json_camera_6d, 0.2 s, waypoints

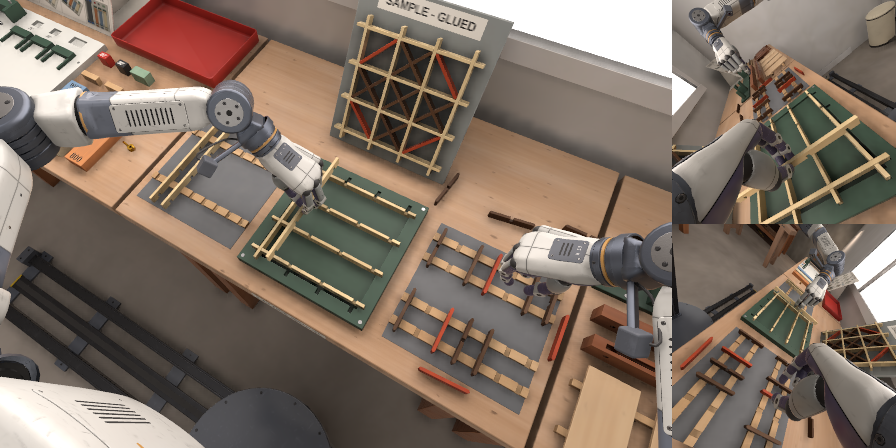R 279 92 611, 5 45 89, -86 -44 27, 7, tips 15 31 124, 16 62 125, 6 44 74, -10 40 66, -21 39 59. L -61 -38 766, 12 48 87, -85 -40 34, 1, tips 15 -39 124, 24 -55 125, 6 -55 125, -10 -41 58, -20 -38 54. Camera 740, -5 -45 -89
{"right": {"position": [0.279, 0.092, 0.611], "rotation": [-0.514, 0.777, -0.364, -0.856, -0.440, 0.269], "gripper": 0.007, "thumb": [0.015, 0.031, 0.124], "index": [0.016, 0.062, 0.125], "middle": [0.006, 0.044, 0.074], "ring": [-0.010, 0.040, 0.066], "little": [-0.021, 0.039, 0.059]}, "left": {"position": [-0.061, -0.038, 0.766], "rotation": [-0.515, 0.778, -0.360, -0.848, -0.402, 0.345], "gripper": 0.001, "thumb": [0.015, -0.039, 0.124], "index": [0.024, -0.055, 0.125], "middle": [0.006, -0.055, 0.125], "ring": [-0.010, -0.041, 0.058], "little": [-0.020, -0.038, 0.054]}}

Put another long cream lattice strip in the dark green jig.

{"right": {"position": [0.279, 0.091, 0.612], "rotation": [-0.520, 0.774, -0.361, -0.853, -0.446, 0.272], "gripper": 0.006, "thumb": [0.015, 0.032, 0.125], "index": [0.015, 0.062, 0.125], "middle": [0.006, 0.044, 0.074], "ring": [-0.010, 0.040, 0.066], "little": [-0.021, 0.039, 0.060]}, "left": {"position": [-0.039, -0.024, 0.770], "rotation": [-0.513, 0.778, -0.363, -0.850, -0.401, 0.341], "gripper": 0.000, "thumb": [0.017, -0.060, 0.116], "index": [0.021, -0.045, 0.122], "middle": [0.006, -0.044, 0.120], "ring": [-0.010, -0.041, 0.058], "little": [-0.020, -0.038, 0.055]}}
